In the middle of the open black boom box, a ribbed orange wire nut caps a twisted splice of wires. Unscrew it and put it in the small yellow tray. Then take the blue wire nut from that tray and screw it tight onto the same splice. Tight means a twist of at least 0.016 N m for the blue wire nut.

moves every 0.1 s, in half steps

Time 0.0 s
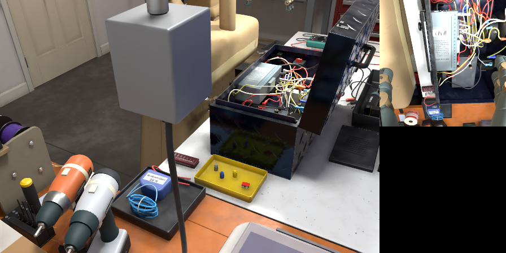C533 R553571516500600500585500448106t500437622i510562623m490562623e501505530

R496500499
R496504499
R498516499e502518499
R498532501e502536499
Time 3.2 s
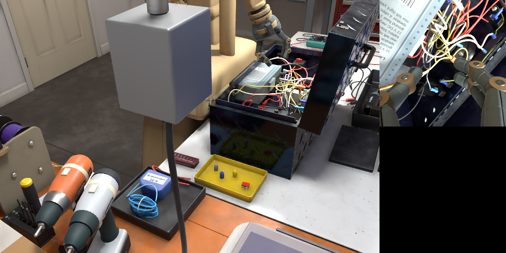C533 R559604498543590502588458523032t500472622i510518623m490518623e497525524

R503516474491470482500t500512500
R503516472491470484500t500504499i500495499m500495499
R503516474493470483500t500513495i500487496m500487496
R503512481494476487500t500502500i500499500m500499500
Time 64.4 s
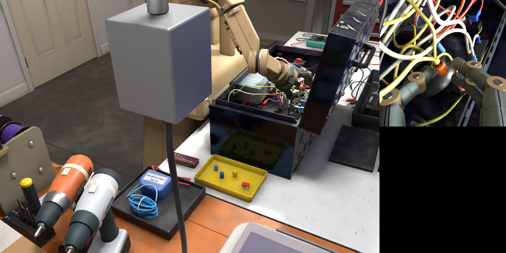C533 R578625489567562541555422529019t500483622i510516623m490515623e513556495

R497494505458502528500
R499494504458502528500
R499496504458502526500m500501501
R500498506458502526500
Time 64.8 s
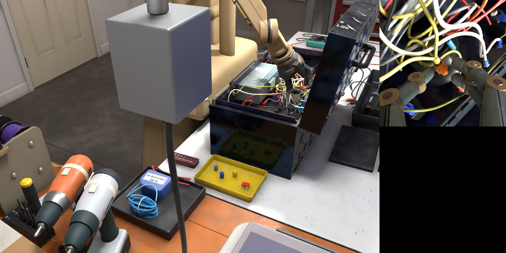C533 R577624489555581519567443548019t500483622i510516623m490515622e514544506

R500500506458502528500
R500500506458502528500
R500498506456502527500m500502501
R500498506458502526500
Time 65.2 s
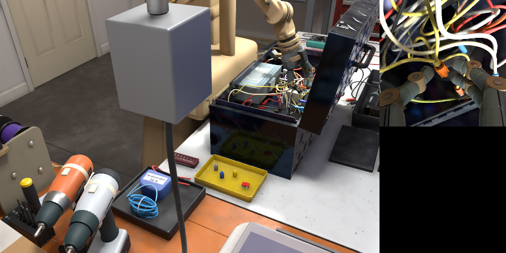C533 R577624490535593486577480561019t500483622i510516623m490516623e517540516

R502498506458502526500
R499500502456502527500m500501500
R500498500464504520500m500500499
hold
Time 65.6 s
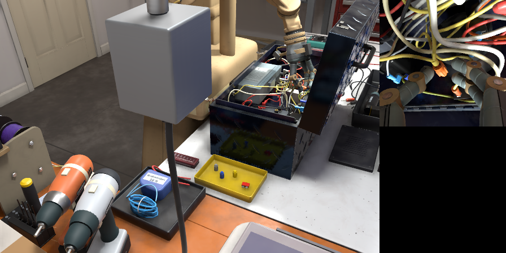C533 R578624491519590461579510561019t500483622i510516623m490516623e523543524

hold
R495500497500500500500
Rm500499500
hold
R495498497500498500500
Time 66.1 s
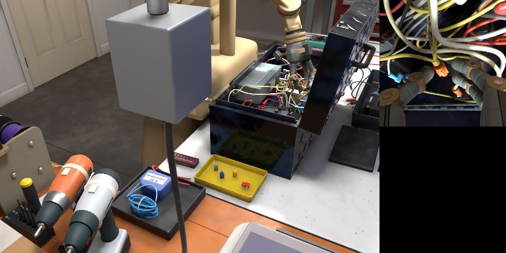C533 R578624491519590460579510561019t500483622i510516623m490517623e523543524

R495498495
hold
Rm500499501
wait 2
Rt500505500i500495500m500494500
Rm500493499
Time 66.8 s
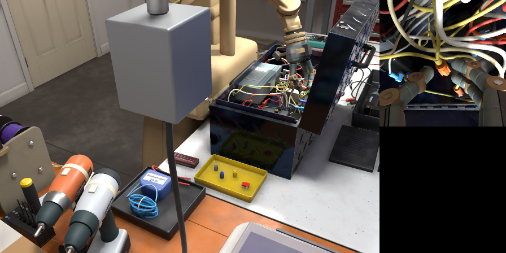C533 R577624490519590460578510561018t500484622i510515623m490515624e523543524

Rt500505500i500495500m500493499
Rt500505500i500495500m500493499
Rt500505500i500495500m500494500
Rt500505500i500495500m500495500
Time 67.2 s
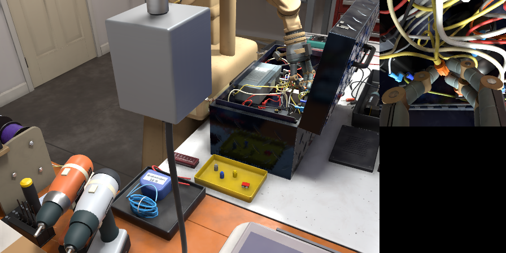C533 R577624490519590460578510561005t500490622i510510624m490508623e523543524

Rt500501500i500499500m500495500
Rt500502499i500498499m500499499
Rt500505498i500495498m500497499
Rt500508496i500493497m500497498
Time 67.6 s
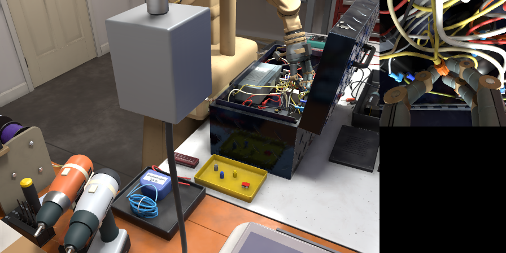C533 R577624490519590460578510561003t500491623i510509624m490505623e523543524

R496498499507500496500t500506498i500494498
R496500499520500490500t500505498
R495500497529498484500
R495500495530498481500i500493497
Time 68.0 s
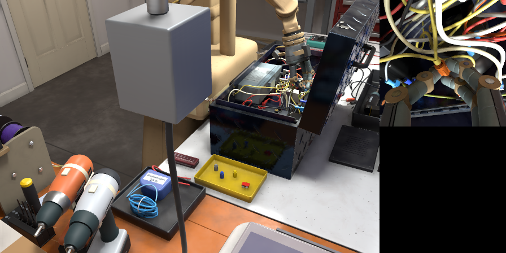C533 R577624490525593472578497562000t500492622i510509624m490504622e521541521

R496498495530498481500
R496500495530498481500t500505498
R495500495530500481500m500499500
R495500495530500481500
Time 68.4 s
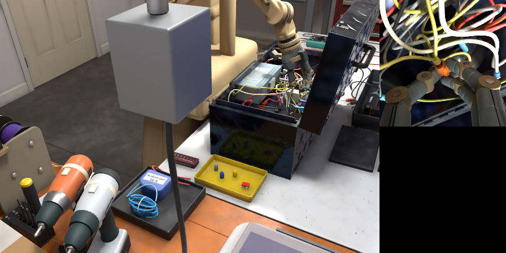C533 R577624489538592493576473559000t500493622i510508623m490503622e517541515

R497500497530498481500t500503498i500495498m500501500
R497500497530496481500t500503499
R497500497529498479500
R497502497529498479500
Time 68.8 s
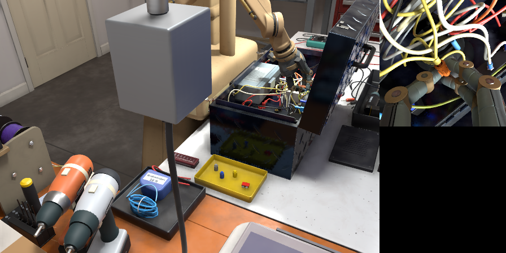C533 R577624489551585514570450551000t500492622i510509623m490504622e515543508

R497502497530498481500
R497502497530498481500
R497502497530498481500
R497502497530498481500
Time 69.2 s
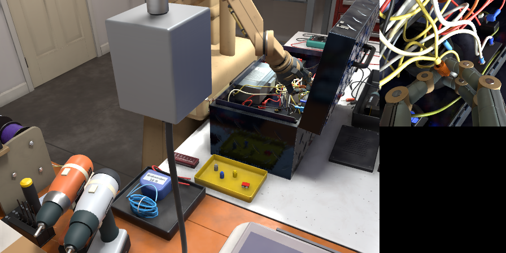C533 R577624489561572533561430538000t500493622i510508623m490504622e514550500

R497502497530498481500
R496504499530498481500
R498504499530500481500
R497502497530500481500
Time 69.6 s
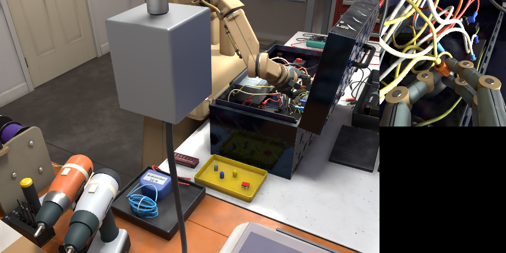C533 R578625489569553549550416521000t500493622i510508623m490504622e513560493

R495500497523500485500
R496500499510500493500
hold
hold
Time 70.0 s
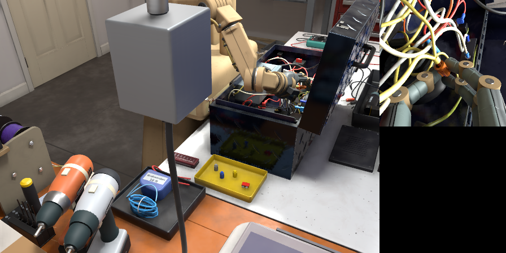C533 R577625488572543554544411512000t500493622i510508623m490504622e512565490

hold
R502498499489500505500
R503496497479500512500
R505494496475502515500
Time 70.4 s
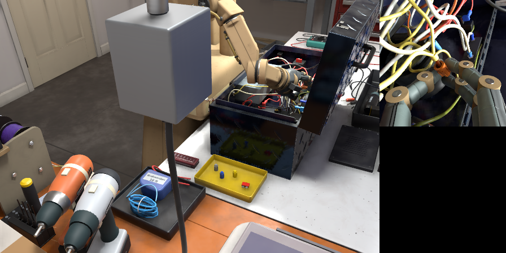C533 R578625488570552549549415521000t500493622i510508623m490504622e513562492

R506496498473502516500
R506496498473500516500
R501488498475500515500
R488456495482500511500
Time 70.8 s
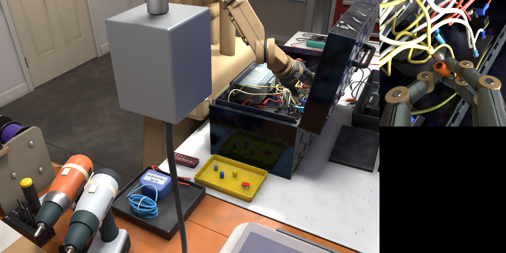C533 R579623487563568537558427535000t500493622i510508623m490505622e514553497

R470426490486498508500
R460432484482496511500
R457454481475494515500t500504498i500494498
R457468481471494516500t500505498m500499501
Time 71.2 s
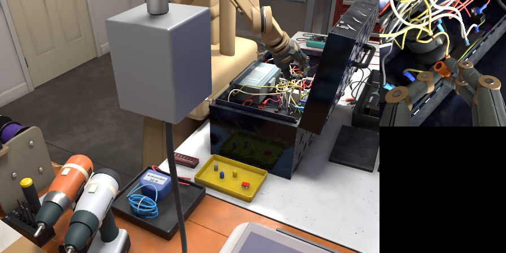C533 R571610483556579526563439548000t500493622i510508623m490505622e508541503

R458476483470494519500i500493497m500499500
R457480481470492519500m500498500
R457480481470492519500
R457480481470492519500
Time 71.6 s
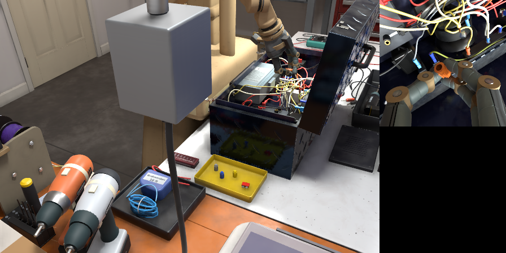C533 R562606479544589509567461563000t500493622i510507623m490504623e504534509

R457480481470494519500
R452480476470496519500
R444480472472500518500
R431482461482510516500
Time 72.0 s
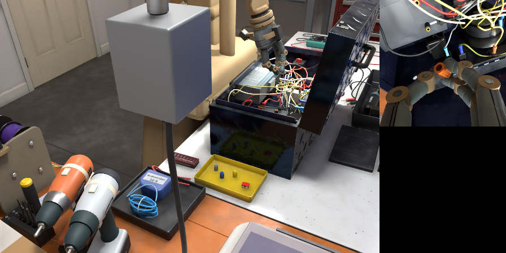C533 R553602474534594492569481570000t500494622i510507623m490504623e500529515

R419484450491522511500
R413488443498530507500
R411490442502532506500
R411490442502534506500
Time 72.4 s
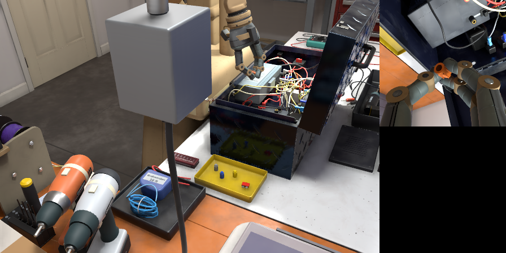C533 R534598460525595482583488554000t500494622i510507623m490504623e493528514

R418490446501532504500
R447496467501520504500
hold
Ri500495499
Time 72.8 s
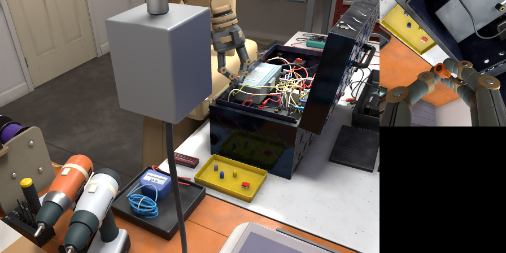C533 R525597454521596480589489543000t500494622i510507623m490504623e491528512

Rt500503499i500496499m500501500
R493500496m500501500
R469510480m500499500
R444520464m500499500
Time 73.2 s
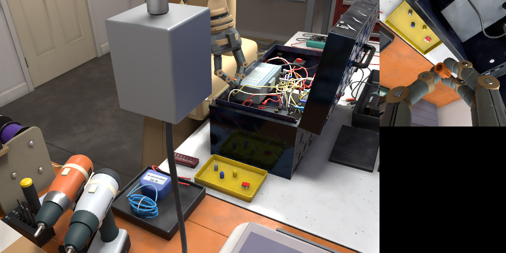C533 R523598452521596480590489543000t500494622i510507623m490504623e490528511

R434524456
R434526456i500494498m500498500
R439536459t500504498m500498499
R449550465t500505498
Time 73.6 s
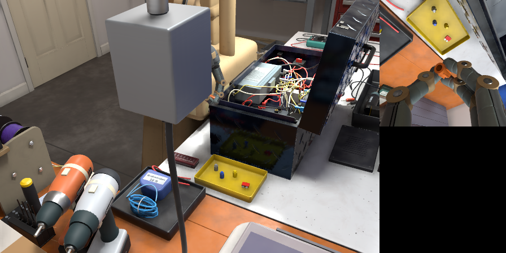C533 R509605443522596480589489543000t500494622i510507623m490503623e486532503

R465566479m500498499
R480576489
R488580495i500497499m500497499
R493580498
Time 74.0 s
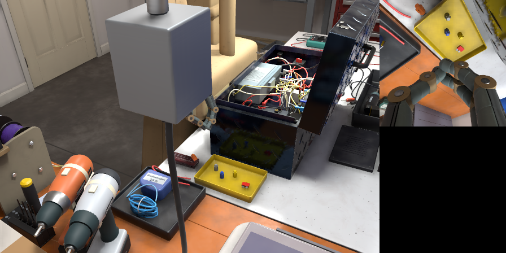C533 R504623439521596480589489543000t500496621i510503622m490503623e485539496

R494580500
R494576500
R494562500
R496548499
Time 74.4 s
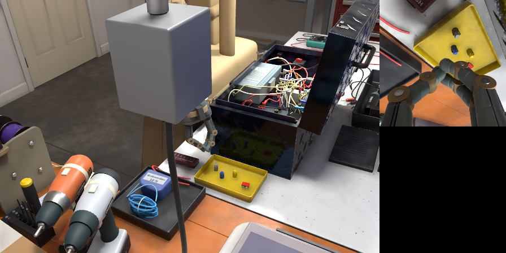C533 R503638439521596480590489543000t500496621i510503622m490503623e486546489

R496534501
R496522501
R498510501
R498504501
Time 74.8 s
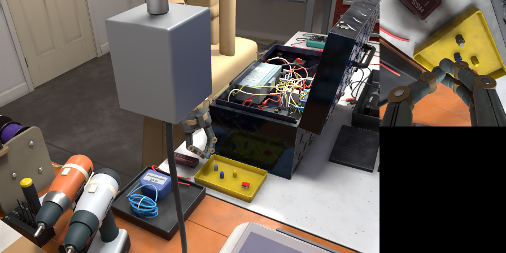C533 R503643439521596480590489543000t500496621i510503622m490503623e486550487

R498500501
hold
R496498501500504500500
R487498499502516499500t500499500i500502500m500501500
R479498498504528501500t500490501i500510501m500510500
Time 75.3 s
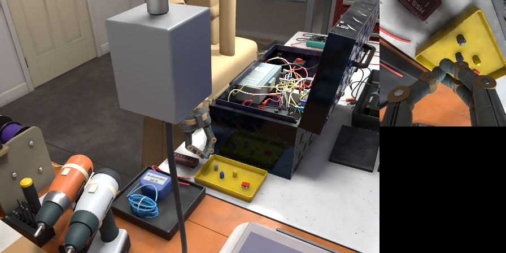C533 R502642439520596479592489538000t500496621i510504622m490503623e486549487

R475498499505532503500t500485501i500515501m500515500
R473498499505534505500t500486501i500514501m500515501
R473498499504534505500
R475496499503534503500m500505500
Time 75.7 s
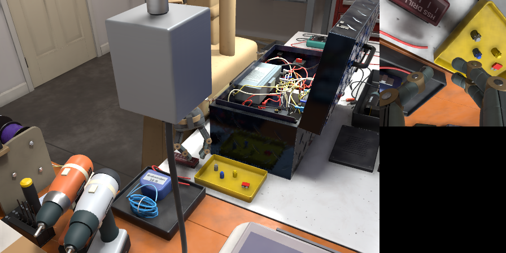C533 R497642438512597479599491513022t500481622i510517623m490517623e485549487

R475496499505534503500m500502500
R473498499505534503500
R473498499503534503500
R475498499503534503500
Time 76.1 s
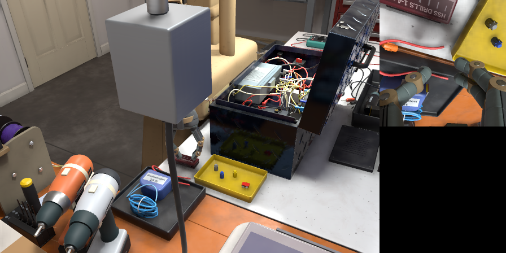C533 R491642438505598480599493487025t500480622i510519623m490519623e484548487

R475502501499534502500
R476504505493534504500
R479504506491532505500
R479506506488532503500
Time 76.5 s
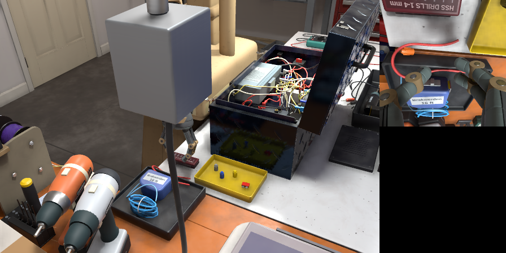C533 R486642438497597476593494463025t500480622i510519623m490519623e484548488

R479508506488534503500
R479506506488534503500
R481506505488532503500
R481506507488532503500
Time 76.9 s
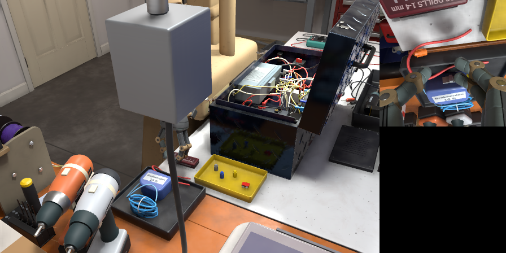C533 R482644439488594469581492443025t500480622i510519623m490519623e485547488

R479506508488534503500
R481506505488532503500
R488504501492520502500
hold
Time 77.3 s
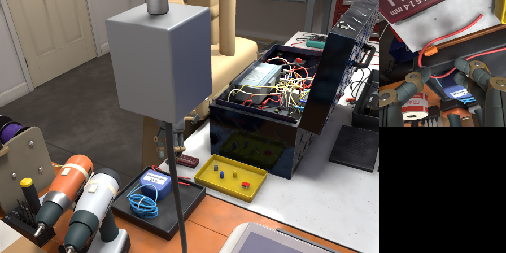C533 R478645440479592466568488428025t500480622i510519623m490519623e486548488

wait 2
Rm500504501
hold
Rm500504501
Rm500504501
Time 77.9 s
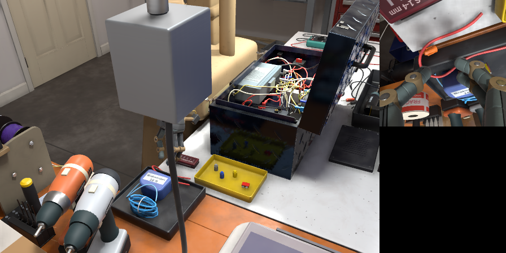C533 R478645440479591466568488427027t500480622i510519623m490524625e486548488

Rm500504501
Rm500504501
Rm500504501
Rm500504501
Rm500504500
Rm500504500
Rm500504500
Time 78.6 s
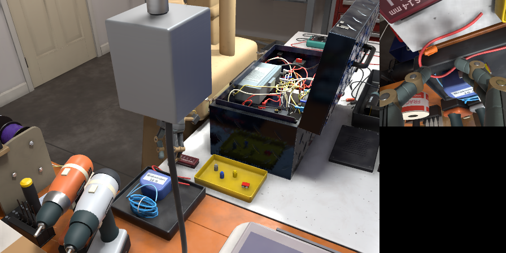C533 R478645440479591466568488427030t500480622i510519623m490530626e486548488

Rm500504500
Rm500502499
Rm500504500
Rm500504500
Rm500504500
Rm500504500
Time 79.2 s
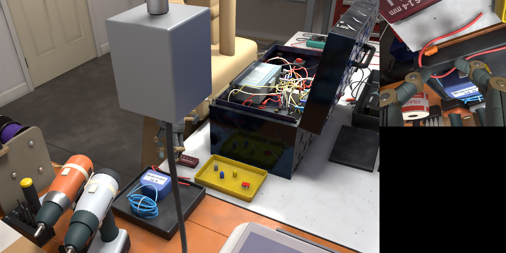C533 R478645440479591466568488427034t500480622i510519623m490536625e486548488

Rm500504500
Rm500504500
Rm500504500
Rm500504500
Rm500504500
Rm500504500
Rm500504500
Rm500504500
